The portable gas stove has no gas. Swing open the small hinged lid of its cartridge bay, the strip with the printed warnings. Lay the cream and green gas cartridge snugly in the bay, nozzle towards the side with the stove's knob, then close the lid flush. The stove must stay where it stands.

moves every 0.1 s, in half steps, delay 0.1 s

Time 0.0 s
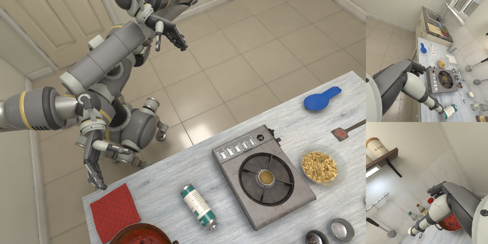C562 R440622287582522447446503416080t513490603i518589604m503589605r489590602l476588586e342602317 L474619383523546414419460457081t513510603i518411604m503411605r489410602l476412586e489626463

hold
R499500498
R496500493503502497500
R489502481507504496500
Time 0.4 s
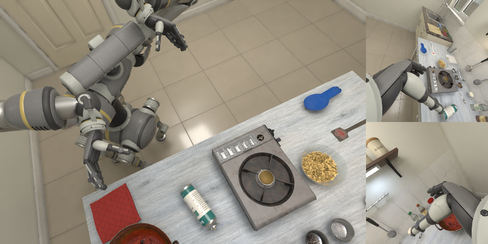C562 R440622287582522447446503416080t513490603i518589604m503589605r489590602l476588586e341603316 L474619383523546414419460457081t513510603i518411604m503411605r489410602l476412586e489626463

R482506468512508492500
R476508457516510491500e483532472
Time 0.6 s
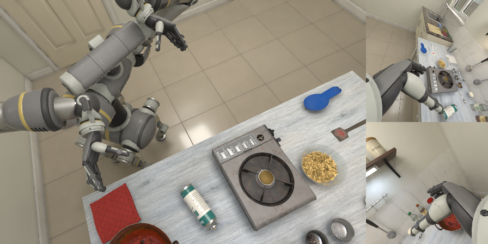C562 R438622284582522447444507417080t513490603i518589604m503589605r489590602l476588586e340605315 L474619383523546414419460457081t513510603i518411604m503411605r489410602l476412586e489626463

R469514447522514489500e478542463
R466524437526514488500e477552459
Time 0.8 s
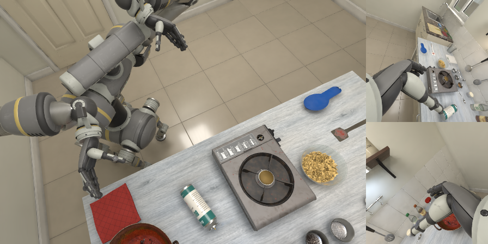C562 R435624279580522445441515421080t513490603i518589604m503589605r489590602l476588586e337609311 L474619383523546414419460457081t513510603i518411604m503411605r489410602l476412586e489626463

R465536430531516486500e478562453
R467550426536516487500e484570448
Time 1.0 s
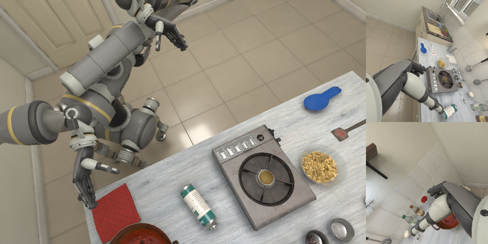C562 R431627272578524443438526426080t513490603i518589604m503589605r489590602l476588586e335616306 L474619383523546414419460457081t513510603i518411604m503411605r489410602l476412586e489626463

R472566426540514489500e488578444
R481580429543512489500e498586440
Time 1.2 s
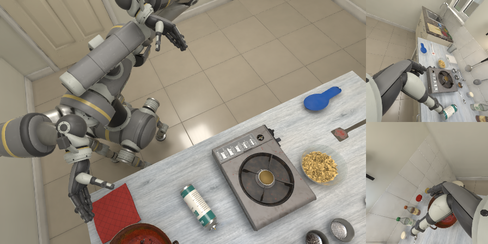C562 R428633264576529442436539434080t513490603i518589604m503589605r489590602l476588586e333624300 L474619383523546414419460457081t513510603i518411604m503411605r489410602l476412586e489626463

R494594436546510492500e511592437
R514608446547506496500e524594436
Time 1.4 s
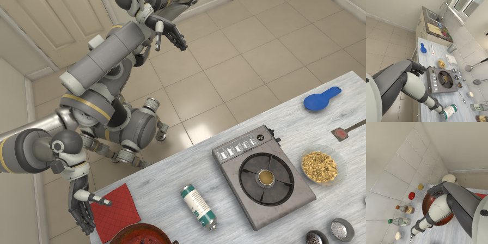C562 R426642257576535444435552444080t513490603i518589604m503589605r489590602l476588586e334634293 L474619383523546414419460457081t513510603i518411604m503411605r489410602l476412586e489626463

R531616460548500500500e540594436
R547618475548496503500e555590438
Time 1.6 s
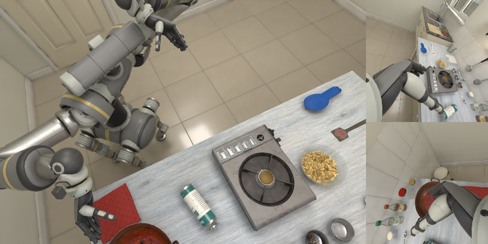C562 R428654251575543451435561455080t513490603i518589604m503589605r489590602l476588586e338644286 L474619383523546414419460457081t513510603i518411604m503411605r489410602l476412586e489626463

R564618494546492507500e569584442
R581616511542486511500e584576447
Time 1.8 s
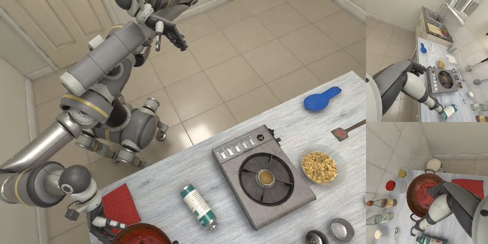C562 R434667250576552461435568465080t513490603i518589604m503589605r489590602l476588586e345653280 L474619383523546414419460457081t513510603i518411604m503411605r489410602l476412586e489626463

R593606527537482515500e597564453
R598592542533480519500e608550459
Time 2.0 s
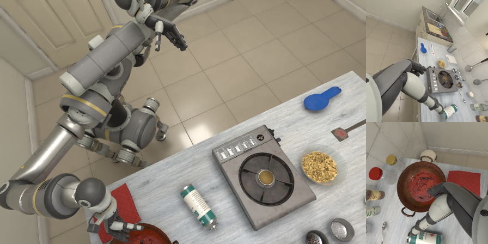C562 R443680252575561474434569472080t513490603i518589604m503589605r489590602l476588586e355660275 L474619383523546414419460457081t513510603i518411604m503411605r489410602l476412586e489626463

R597580553525476523500e612536471
R597562559518474524500e613518481
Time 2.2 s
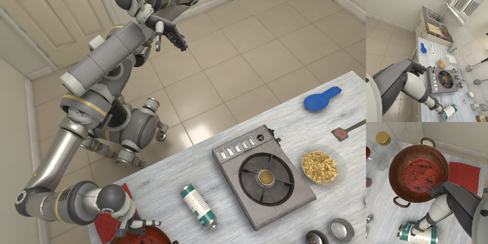C562 R454690257572569488431568475080t513490603i518589604m503589605r489590602l476588586e367665272 L474619383523546414419460457081t513510603i518411604m503411605r489410602l476412586e489625463

R592552563512474526500e617506488
R585538561505474527500e615492498
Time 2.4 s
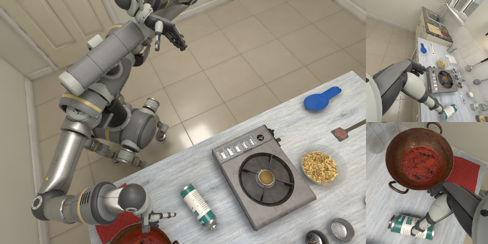C562 R464696264566575499427563471080t513490603i518589604m503589605r489590602l476588586e380665270 L474619383523546414419460457081t513510603i518411604m503411605r489410602l476412586e489626463

R574524557500476527500e606480506
R565512552495480525500e600470514
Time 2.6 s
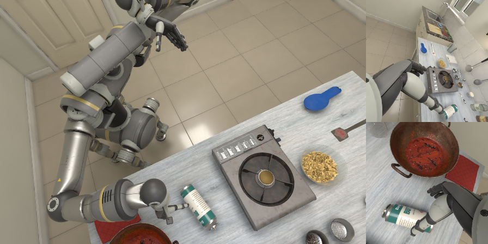C562 R472700271557582506424555465080t513490603i518589604m503589605r489590602l476588586e392663271 L475619383523546414419460457081t513510603i518411604m503411605r489410602l476412586e489626463

R555506545491482524500e590464517
R547500536487484522500e579460521
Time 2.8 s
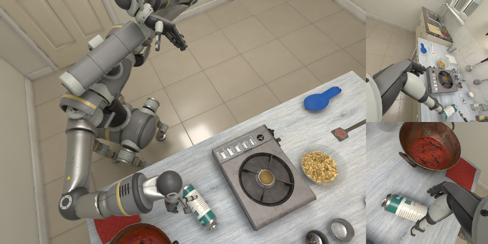C562 R479701276549587508422547458080t513490603i518589604m503589605r489590602l476588586e402659273 L474619383523546414419460457081t513510603i518411604m503411605r489410602l476412586e489626463

R538492528486486520500e569460524
R531484523486490518500e561460527
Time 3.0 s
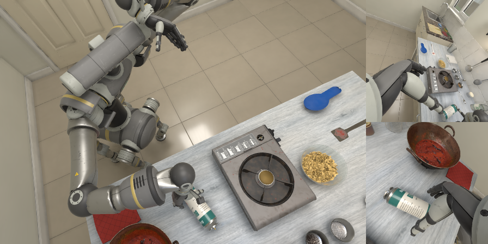C562 R483701280541591506421538452080t513490603i518589604m503589605r489590602l476588586e409655275 L475619383523546414419460457081t513510603i518411604m503411605r489410602l476412586e489626463

R526484517485492513500e548462524
R519488510486494512500e538468522
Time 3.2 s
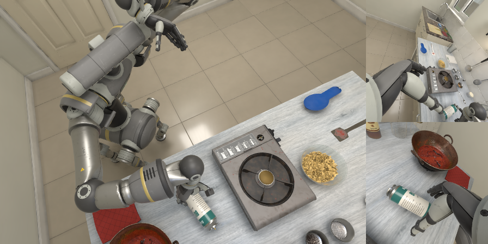C562 R486699282535594502421531447080t513490603i518589604m503589605r489590602l476588586e415651278 L474619383523546414419460457081t513510603i518411604m503411605r489410602l476412586e489626463

R515488505488496511500e530474519
R510486505490498506500e520480514
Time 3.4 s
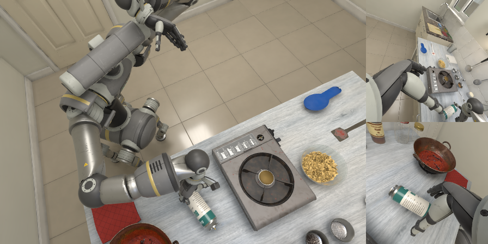C562 R488698282531595498421525444080t513490603i518589604m503589605r489590602l476588586e418648280 L474619383523546414419460457081t513510603i518411604m503411605r489410602l476412586e489626463

R505490503e514488509
R504498502498500501500
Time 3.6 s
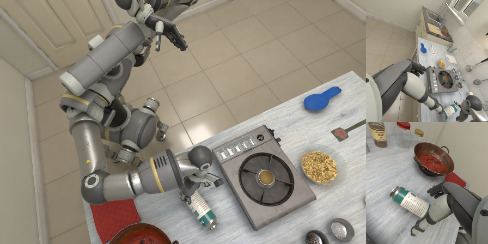C562 R489697283529596495421521443080t513490603i518589604m503589605r489590602l476588586e419647281 L474619383523546414419460457081t513510603i518411604m503411605r489410602l476412586e489626463

hold
hold
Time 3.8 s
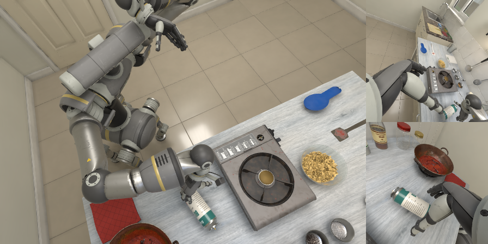C562 R489697283529596495421521443080t513490603i518589604m503589605r489590602l476588586e420646281 L474619383523546414419460457081t513510603i518411604m503411605r489410602l476412586e489626463

hold
R497520487500498500500t500502501i500498501m500498500r500498500l500499501 L508510493503506495500e498502513
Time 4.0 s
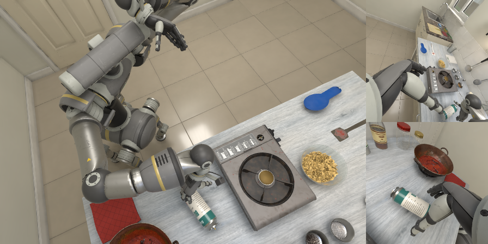C562 R489697283529596495421521443080t513490603i518589604m503589605r489590602l476588586e420647281 L474619383523546414419460457081t513510603i518411604m503411605r489410602l476412586e489626463

R493538477t500504501m500499500r500497500l500498501 L518520487506512492500e500510524
R492550473500498500500t500517504i500491503m500495501r500497500 L530532479511518488500e506522522
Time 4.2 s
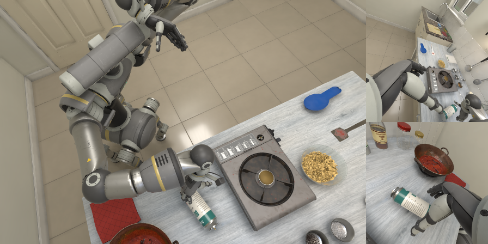C562 R488699281529596495421521442080t513491604i518588605m503589605r489589602l476587586e419649280 L475620382522546414417463459081t513510603i518411604m503411605r489410602l476412586e489626466

R493550474500498500500t500501500i500498500m500498500 L536540474512522484500
R492548473500498500500 L537544473514526480500
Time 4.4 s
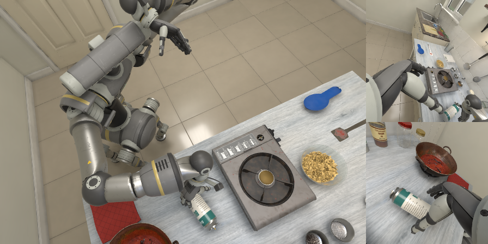C562 R488705278529596496422521442074t513498606i518584606m503587606r490587602l476586587e417651279 L479624380518549415412469464081t513510603i518411604m503411605r489410602l476412586e490630467

R492552475 L542546472514526480500
R495554483i500502500 L543548470514526480500
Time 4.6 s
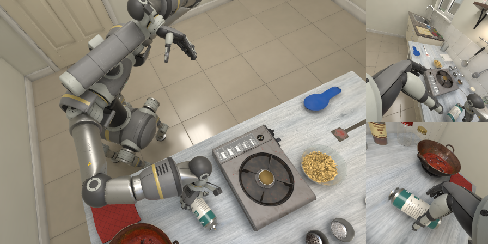C562 R487710276529596496422521441078t513494604i518585605m503586605r490587602l476586587e417653278 L482629377513553416407477471081t513510603i518411604m503411605r489410602l476412586e492635468

R496556490t500499500 L540548470514528480500
R499556496 L540546470514528480500
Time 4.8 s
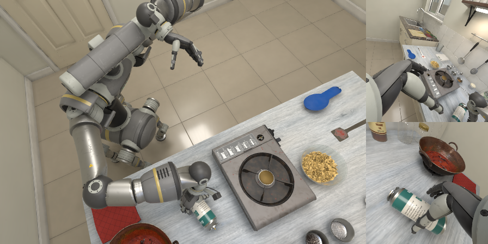C562 R487716274529596496422521441080t513493604i518586605m503586605r490587602l476586587e417656278 L487635374509556418403486479081t513510603i518411604m503411605r489410602l476412586e493640469

R499556498 L542546472514526480500
R501548502500498500500 L542546469515526481500
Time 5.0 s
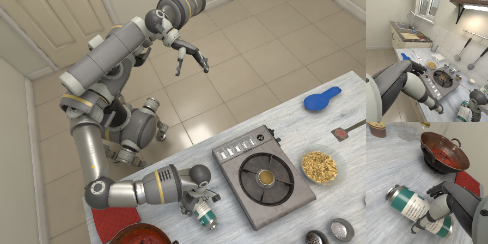C562 R486722274529596496422521441080t513493604i518586605m503586605r490587602l476586587e417659278 L491640370505560420401494489081t513510603i518411604m503411605r489410602l476412586e494645470

R500536500 L540546470515526481500
R500518500 L540546470514526480500
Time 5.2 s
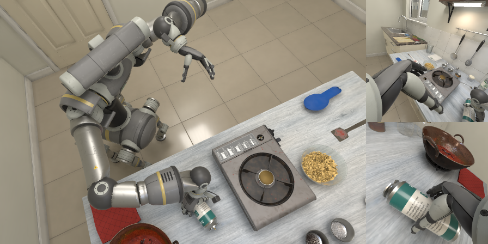C562 R486727274529596496422521441080t513493604i518586605m503586605r490587602l476586587e418660278 L496645367502565424400501499081t513510603i518411604m503411605r489410602l476412586e495649470

L540546470514526480500
L542548469514526480500
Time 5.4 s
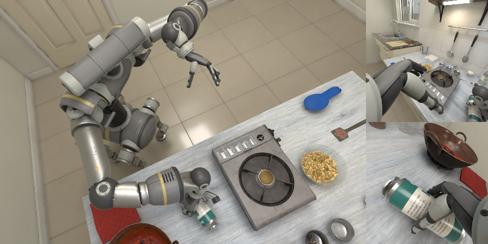C562 R486728274529596496422521440080t513493604i518586605m503586605r490587602l476586587e418661278 L500650364500569427401509509081t513510603i518411604m503411605r489410602l476412586e496652470

L542548469514528480500
L540548470513528481500e503520495
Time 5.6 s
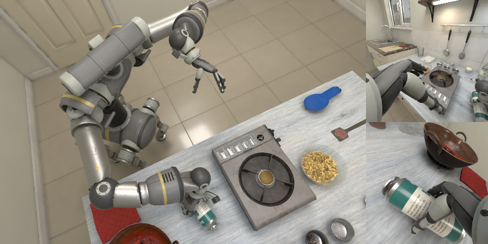C562 R486728274529596496422521440080t513493604i518586605m503586605r490587602l476586587e418661278 L504655361498573431403515519081t513510603i518411604m503411605r489410602l476412586e497656469

L539546469513526481500
R500500500 L539546469514526480500
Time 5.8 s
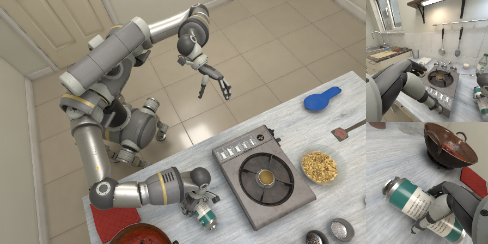C562 R486728274529596496422521440080t513493604i518586605m503586605r490587602l476586587e418661278 L508660358496576435407521530081t513510603i518411604m503411605r489410602l476412586e497657468

L539546469515526481500
L540548470515526481500
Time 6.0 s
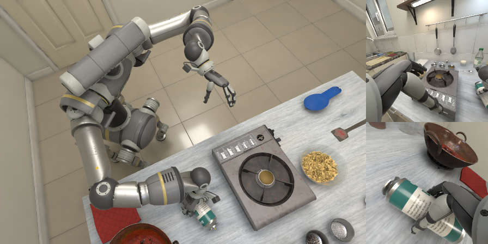C562 R486728274529596496422521440080t513493604i518586605m503586605r490587602l476586587e418661278 L513665354496580440412526540081t513510603i518411604m503411605r489410602l476412586e498659466

L540546470514526480500
L539546469514526480500
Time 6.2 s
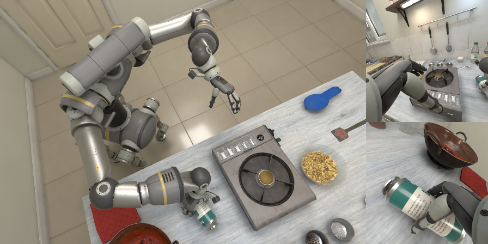C562 R486728274529596496422521440080t513493604i518586605m503586605r490587602l476586587e418661278 L517671351496584445419529550081t513510603i518411604m503411605r489410602l476412586e499661464

L539548469514526480500
L539548469514528480500
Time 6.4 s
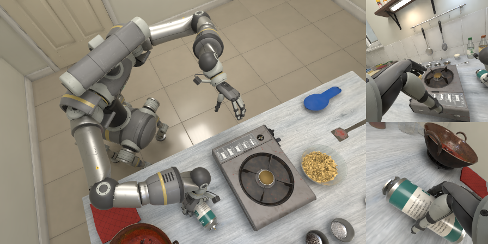C562 R486728274529596496422521440080t513493604i518586605m503586605r490587602l476586587e418661278 L521676348497587450426532560081t513510603i518411604m503411605r489410602l476412586e499662461

L539548469514528480500
L537546470514526480500
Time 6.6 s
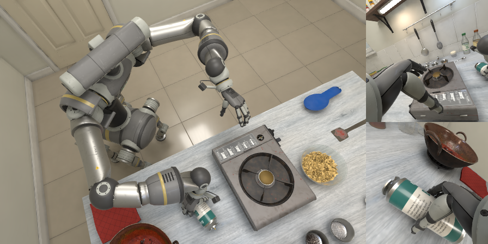C562 R486728274529596496422521440080t513493604i518586605m503586605r490587602l476586587e418661278 L525681345499589455436534569081t513510603i518411604m503411605r489410602l476412586e500663457

L537548470514526480500
L537554470514526480500
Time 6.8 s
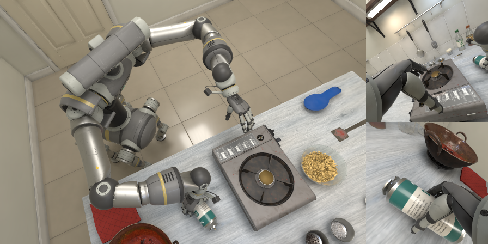C562 R486728274529596496422521440080t513493604i518586605m503586605r490587602l476586587e418661278 L529686342501592460445534576081t513510603i518411604m503411605r489410602l476412586e500664453

L536564471513524481500
L524570482509516486500
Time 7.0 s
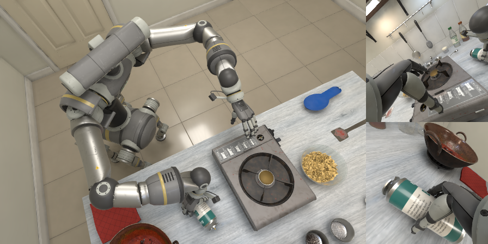C562 R486728274529596496422521440080t513493604i518586605m503586605r490587602l476586587e418661278 L533692338504593464455534583081t513510603i518411604m503411605r489410602l476412586e501666448

L513570491506508492500
L505554496
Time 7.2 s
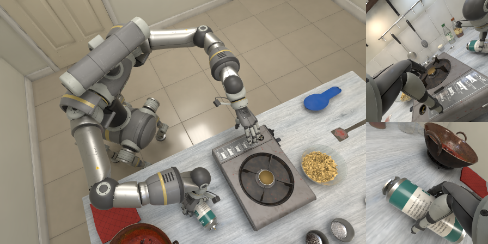C562 R486729274529596496422521440080t513493604i518586605m503586605r490587602l476586587e418661278 L536700337506594467461533586081t513510603i518411604m503411605r489410602l476412586e501670446

L500536500
L498516501
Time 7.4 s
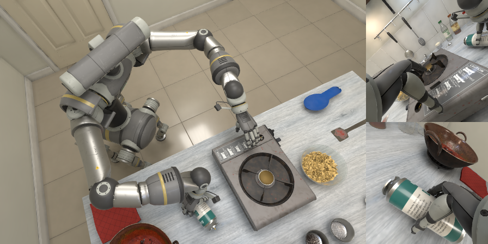C562 R486728274529596496422521440080t513493604i518586605m503586605r490587602l476586587e418661278 L536705336507594468462532587081t513510603i518411604m503411605r489410602l476412586e500672445

L500506500
hold
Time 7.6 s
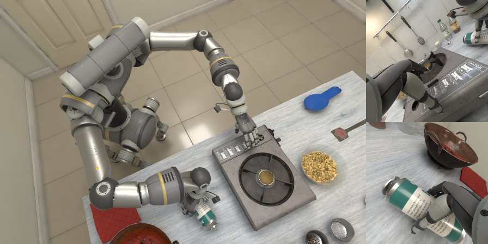C562 R486728274529596496422521440080t513493604i518586605m503586605r490587602l476586587e418661278 L536707337507594468462533586081t513510603i518411604m503411605r489410602l476412586e500672445

hold
Rt500502500m500498500r500498500l500501500 L497518497e500502497
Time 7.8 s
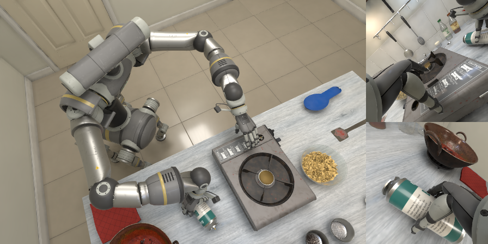C562 R486728274529596496422521440080t513493604i518586605m503586605r490587602l476586587e418661278 L536707336507594468462533586081t513510603i518411604m503411605r489410602l476412586e500672445

Rt500505500i500497500m500495500r500495500l500499501e504492502 L496536493
Rt500505500 L496544493
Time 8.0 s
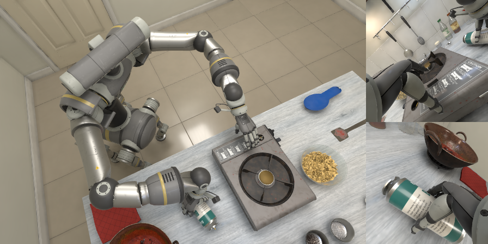C562 R486728274529596496422521440079t513494604i518586605m503585605r490585602l476587586e418660278 L536709336507594468462532586081t513510603i518411604m503411605r489410602l476412586e500673445

Rt500505500i500497500m500495500r500495500l500497502 L499542496
Rt500505500i500496500m500495500r500495500l500496502 L500532497
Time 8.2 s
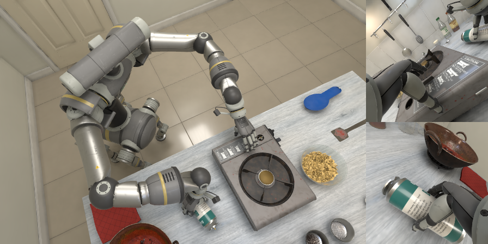C562 R486728274529596496422521440072t513498604i518583606m503582605r490582602l476585587e418660278 L536714335507594468462532586081t513510603i518411604m503411605r489410602l476412586e500676444

Rt500505500i500496500m500495500r500495500 L500522500
Rt500505500i500496500m500495500r500495500l500497501 L497512505
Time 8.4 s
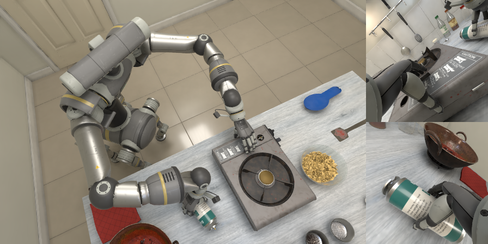C562 R486728274529596496422521440067t513500604i518580606m503579605r490579602l476583589e418660278 L536717335507594468462532586081t513510603i518411604m503411605r489410602l476412586e500677444

Rt500505500i500496500m500495500r500495500l500497501 L495504512
Rt500501500i500496500m500501500r499500500 L493494517
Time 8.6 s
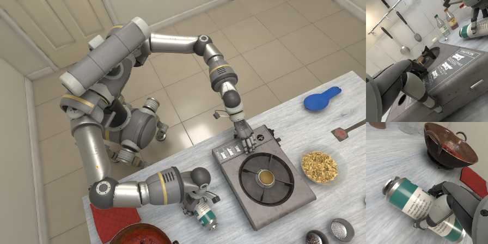C562 R486728274529596496422521440063t513502604i518578606m503577605r490577602l476581589e418660278 L535718336507594468462533586081t513510603i518411604m503411605r489410602l476412586e500677445

Ri500496500m500501500r500501500l500497501 L492486521
Rt500517500i500494501m500496500r500498500l501494502 L488476526
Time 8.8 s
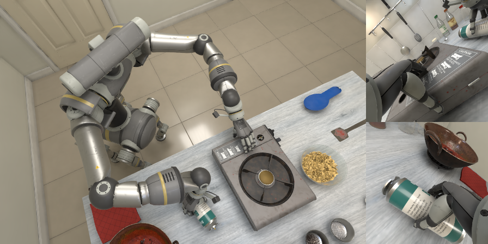C562 R486728274529596496422521440063t513501604i518577605m503577605r489577602l476579590e418660278 L534717337507594467462533586081t513510603i518408603m503410605r489409602l476412586e500677447

R500496500t502534496i500486500m500490499r501496500 L486470533i500504501
R500484500t503545489i499478498m500487498r500494500 L483468541i500505502
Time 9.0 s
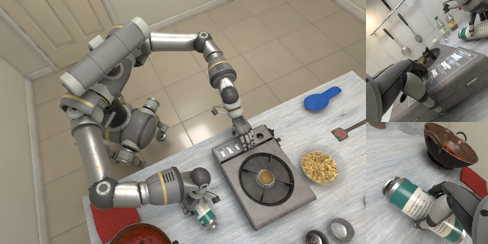C562 R486728274529596496422521440061t513503604i518577606m503577605r489577602l477576591e418660278 L533714340507594467462533586081t513510603i518408603m503409605r489409602l476412586e500675451

R500466500r500493500l500496501 L478470548m500502500r500502501
R501440502i500476498m500486498 L475476556i500505502
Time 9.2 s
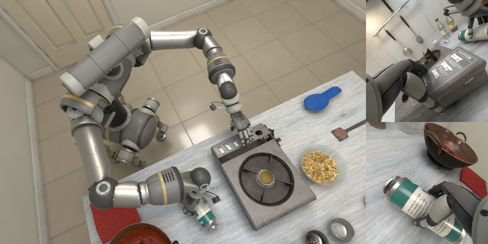C562 R486727273528596496422521441059t514505605i517577605m503577605r489577602l477576591e418659278 L531710344507594467462533586081t513510603i518409603m503409605r489409602l476412586e500673456

R500422503m501486498r501493500l500496501 L473486561m500503501
R500414500t500542489 L472498562
